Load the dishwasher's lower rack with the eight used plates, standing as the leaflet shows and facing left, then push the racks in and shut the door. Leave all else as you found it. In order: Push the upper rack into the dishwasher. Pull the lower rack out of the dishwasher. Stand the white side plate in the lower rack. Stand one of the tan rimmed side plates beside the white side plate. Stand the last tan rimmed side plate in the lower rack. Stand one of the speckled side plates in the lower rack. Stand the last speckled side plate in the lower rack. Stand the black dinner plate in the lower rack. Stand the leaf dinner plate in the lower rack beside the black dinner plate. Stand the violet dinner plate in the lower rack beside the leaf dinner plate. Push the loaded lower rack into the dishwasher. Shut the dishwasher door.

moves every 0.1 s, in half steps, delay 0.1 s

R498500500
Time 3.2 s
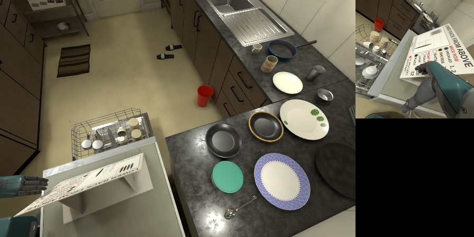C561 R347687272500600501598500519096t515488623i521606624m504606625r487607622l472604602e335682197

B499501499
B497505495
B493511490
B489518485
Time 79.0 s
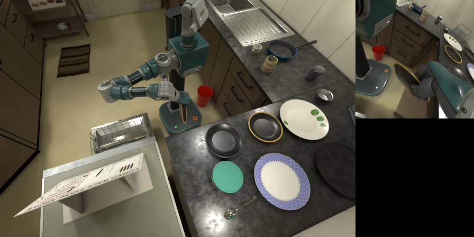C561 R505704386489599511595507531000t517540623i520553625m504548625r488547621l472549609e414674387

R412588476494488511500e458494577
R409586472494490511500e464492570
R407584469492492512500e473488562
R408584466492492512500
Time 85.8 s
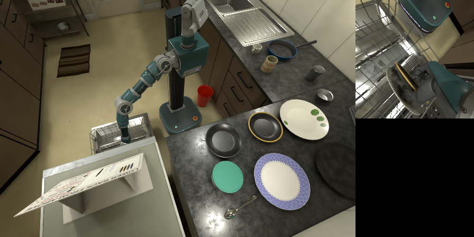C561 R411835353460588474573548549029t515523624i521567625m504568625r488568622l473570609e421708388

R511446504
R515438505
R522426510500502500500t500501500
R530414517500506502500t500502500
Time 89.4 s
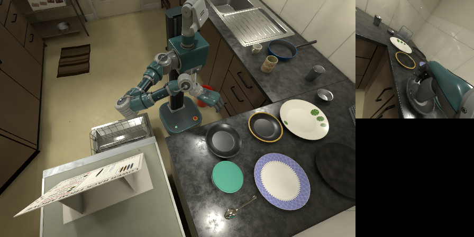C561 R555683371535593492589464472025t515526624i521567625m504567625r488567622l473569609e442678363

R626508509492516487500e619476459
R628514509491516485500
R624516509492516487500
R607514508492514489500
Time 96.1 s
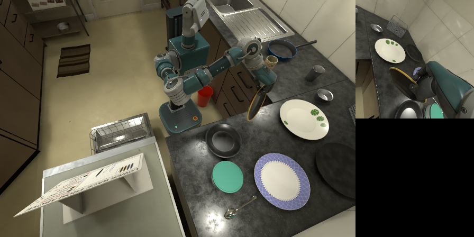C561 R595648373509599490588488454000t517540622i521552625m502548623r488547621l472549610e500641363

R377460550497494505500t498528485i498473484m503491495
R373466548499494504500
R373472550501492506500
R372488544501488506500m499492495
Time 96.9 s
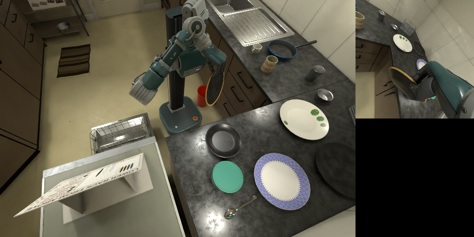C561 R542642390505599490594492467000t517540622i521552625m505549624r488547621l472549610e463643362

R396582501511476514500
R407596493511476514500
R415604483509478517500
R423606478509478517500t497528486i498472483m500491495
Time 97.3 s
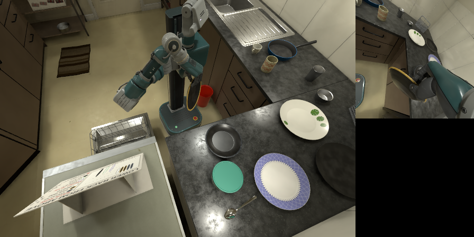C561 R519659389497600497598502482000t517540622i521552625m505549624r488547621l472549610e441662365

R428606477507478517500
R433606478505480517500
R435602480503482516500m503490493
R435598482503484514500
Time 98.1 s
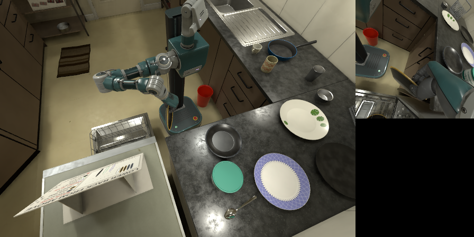C561 R488703379475597501596525510000t516538623i521551625m504549623r488547621l472549610e405670402

R428604475496484513500t498529485m503490494
R422606476496484513500
R419608479496484511500
R416608477494484511500m502491495
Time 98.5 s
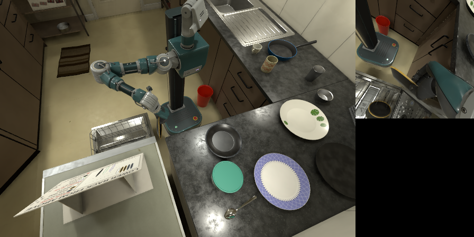C561 R472726373466594496592534520000t516538623i521551625m503548624r488547621l472549610e401664413

R416606475494484509500e498494509
R416604475494486509500t497529485m500492495
R418604475493486507500m497495497
R420604474495488507500
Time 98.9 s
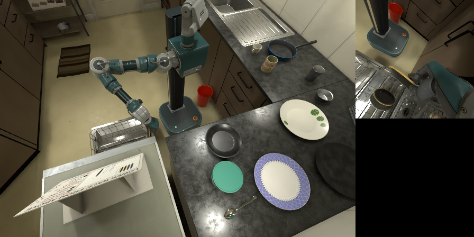C561 R453749367460591489586541529000t515538623i521550624m508549624r488548621l472549610e401662415

R422602474495488505500t498530485m499493496
R422600476496488503500
R425600480496490503500t499530485i498475484m500492495
R433596480498492500500
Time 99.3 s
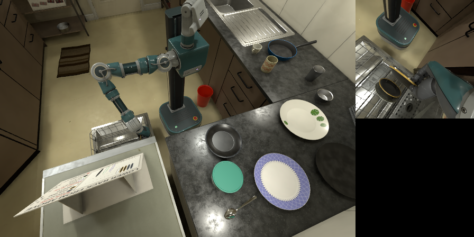C561 R436771361458589483582545535000t515538623i521550624m505549624r488548622l472549610e402666409

R445584480498492500500
R458570481
R469556486500496498500
R478542492
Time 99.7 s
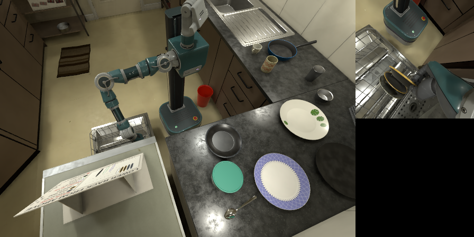C561 R423790356459589480580546539000t515537623i521549624m505549624r488548622l472549610e405674402

R489524494
R495512497
hold
hold
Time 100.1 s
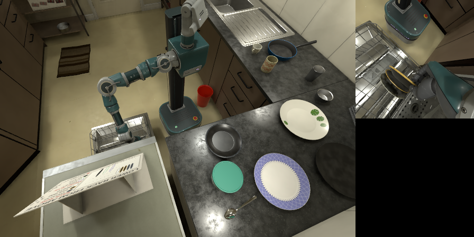C561 R420797355460589480580545540000t515537623i521549624m505549624r488548622l472549610e407678398

hold
hold
hold
R502496500
hold
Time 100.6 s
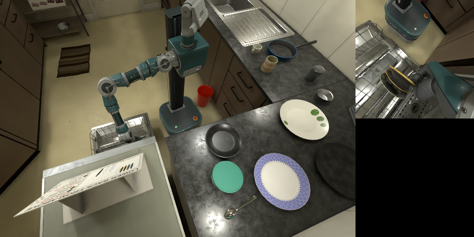C561 R420797355460589480580545540000t515537623i521549624m505549624r488548622l472549610e407678398

hold
hold
R499510506t500530485r501494497
R498522511
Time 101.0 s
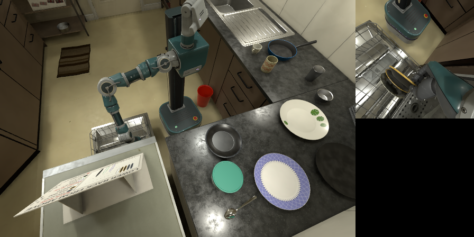C561 R420797354460589480580545540000t515537623i521549624m505549624r488548622l472549610e407678398

R498532511
R499534506
R501540504500500502500
R500546502
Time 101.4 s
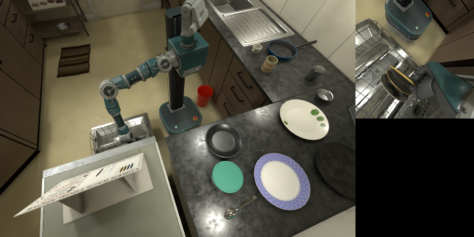C561 R419804356460589480580545540000t515537623i521549624m505549624r488548622l472549610e408681396

R503548504
R503548506500500500500
R507548505
R511550504
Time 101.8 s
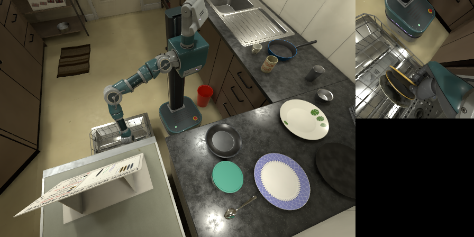C561 R420815356459589481580545540000t515537623i521549624m505549624r488548622l472549610e411689392

R515550505
R518548507
R515542505
R509534504e520532488
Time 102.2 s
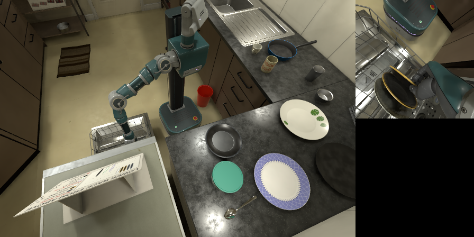C561 R423826357459589481580545540000t515537623i521549624m505549624r488548622l472549610e416698390

R496526499t501530485
R482518493
R470510491
R468506492t500524490i498481489m500495497r500496498
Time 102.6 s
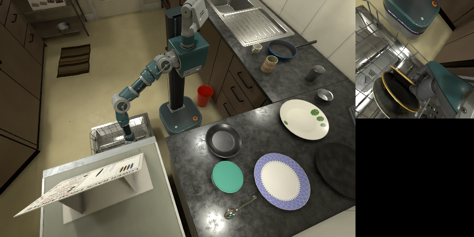C561 R420831356459589480580545540000t515537623i521549624m505548623r488547621l472549610e419704388

R479504496t500509497i500494497m500499499r500499500
R494500501t500500499i500501500m500501500r500502500l500501500
R505498505t500500499i500502500m500502500l500502500
R509496506t499500499i500502500m500503500r500503500l500503500
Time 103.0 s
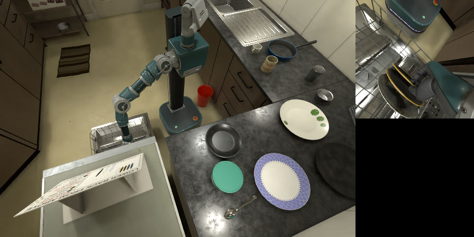C561 R417832355459589481580545540000t516534623i521550624m505549623r488547621l473550610e419705389

R509496506t499499500i500503500m500503501r500504501l500503500
R509496504t500496500i500508500m500508501r500508501l500507500
R507496503t500488501i500516501m500515502r500513500l500516500
Rt500490501i500514501m499514501r500517501l499516500
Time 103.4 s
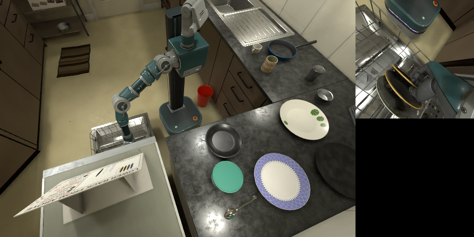C561 R418831356459589481580545540008t515532623i521555624m505554624r488553622l473555610e419705389

Rt500494501i500509501m499510501r500512500l500511500
R502498502r500507500l500506499
Rt500501500
Rt500501500l500501500
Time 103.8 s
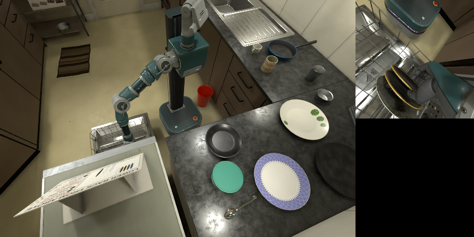C561 R419831356459589481580545540028t515523624i521567625m505567625r488568622l472570609e419704389

R502492502m499501500
R505484503
R507470505
R507458505
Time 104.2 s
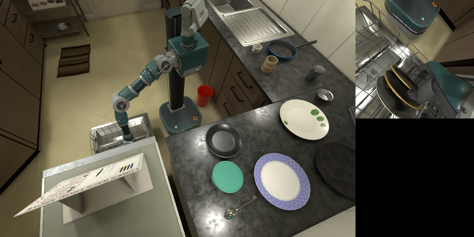C561 R419829356459589481580545540028t515524624i521567625m504568625r488568622l472570609e418703389

R510446508t500501500
R514436510t500502500
R519416515502502498500
R528398519502504498500
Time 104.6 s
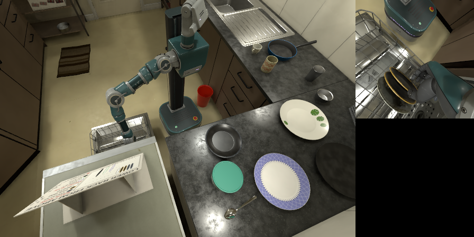C561 R421817357459589481580545540027t515525624i521567625m504568625r488568622l472570609e413693391

R533384524502508498500
R538378529501508496500
R542376531503510495500e469426561
R546376530503510495500i500501500
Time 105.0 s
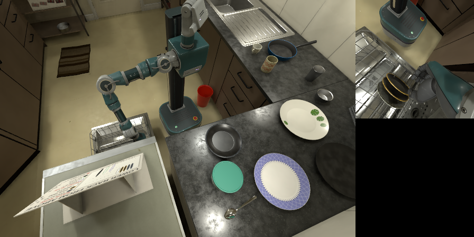C561 R428793363461590483583543537026t515526624i521567625m504568625r488568622l472570609e406676400

R552376527503510493500
R555378524505512493500
R563382519505514493500
R566384514505514493500i500499500
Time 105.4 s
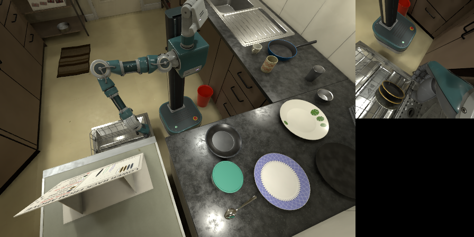C561 R439767368463592488587538530027t515526624i521568625m504568625r488568622l472570609e401662413

R571388511504514491500t500504500m500499500
R579390508504514491500t500501500e494496523
R584396501504516491500t500504499i500499500
R587400496504516489500t500499500i500501500m500501500r500499500
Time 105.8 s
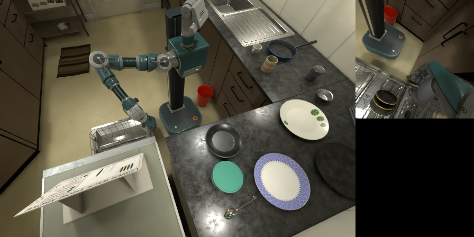C561 R455743371468594493592533522024t515528624i521567625m504567625r488568622l472570609e400658421

R592406491504516489500i500500501m501500500
R595406488502518489500
R599406485502518489500i500499500
R600408481502518489500
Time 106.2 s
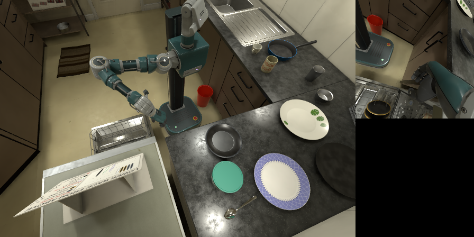C561 R473723369474597498596526511024t515528624i521567626m504567625r488567622l472570609e400662416

R603414475502518489500t500499500
R606420468502518487500
R609422465500518488500
R609426465500520490500e586550382
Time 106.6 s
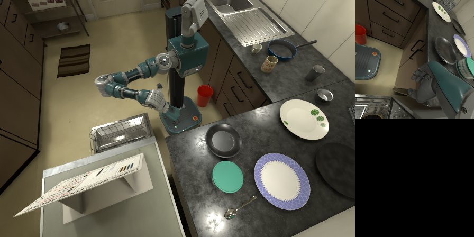C561 R495706363482598502598518498025t515527624i521566625m505567625r488567622l472570609e408674396

R611430463500520490500e597530390
R609436461498518490500
R597446463497516493500
R582456468497514494500
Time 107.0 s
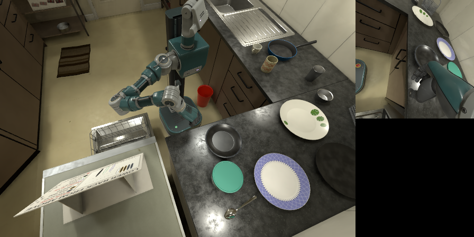C561 R518692355489599504598512485025t515527624i521566625m505567625r488567622l472570609e429681372

R557472477499510494500
R534486487499506496500
R515494495
hold
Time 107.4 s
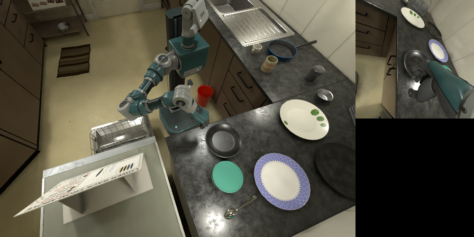C561 R529687350492600504597509478025t515527624i521566625m505567625r488567622l472570609e442680364

hold
R500500502
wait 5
B495500498
B483499493
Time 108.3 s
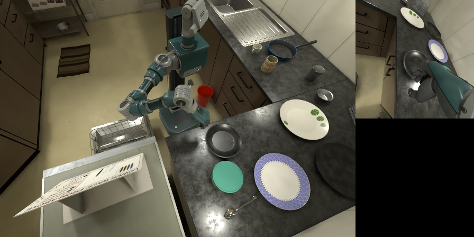C561 R529687350492600504597509478025t515527624i521566625m505567625r488567622l472570609e442680363

R499498506 B468498486
B459497482
B461497483
B474498489
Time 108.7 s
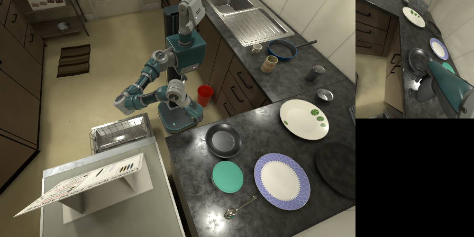C561 R519687359492600504596509475025t515527624i521566625m505567625r488567622l472570609e433680375

hold
hold
hold
hold
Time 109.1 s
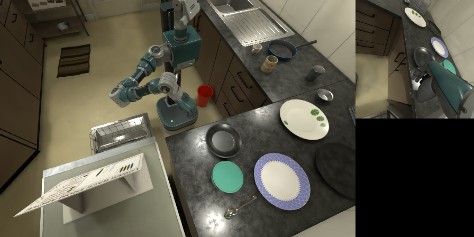C561 R514687365492600504596508473025t515527624i521566625m505567625r488567622l472570609e428681383

hold
hold
hold
hold
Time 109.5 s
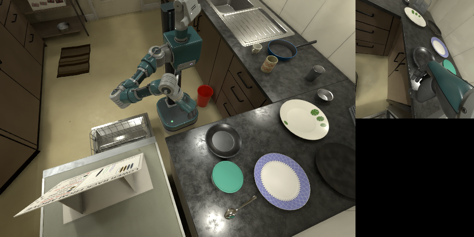C561 R514687365492600504596508473025t515527624i521566625m505567625r488567622l472570609e428680382

R513494495500502500500
R528486487500504498500
R554478474497508496500
R578472461497512494500
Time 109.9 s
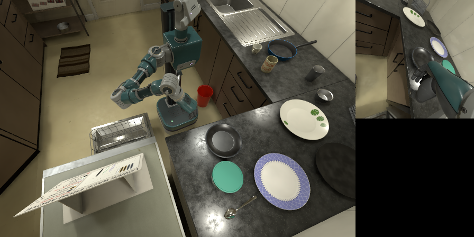C561 R517686363493600504596508472025t515527624i521566625m505567625r488567622l472570609e431680381

R598468449497516494500
R609468441497518493500
R613474438495520493500
R614484436495520493500
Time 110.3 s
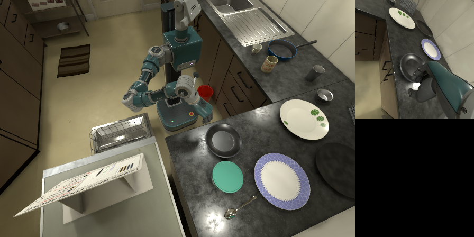C561 R536680352497600504592504462025t515527624i521566625m505567625r488567622l472570609e449676373

R614496434495520493500
R613510432495520495500e599480494
R611526430493520495500
R603544432493518495500
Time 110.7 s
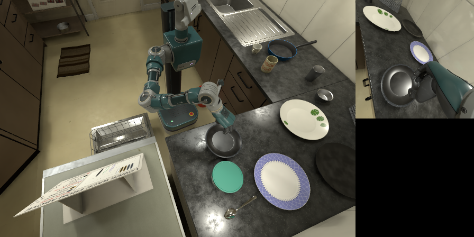C561 R560679338501600502586500449025t515527624i521567625m505567625r488567622l472570609e471672370

R585564441495516497500
R565566455495514497500
R542554472
R523538483496504499500
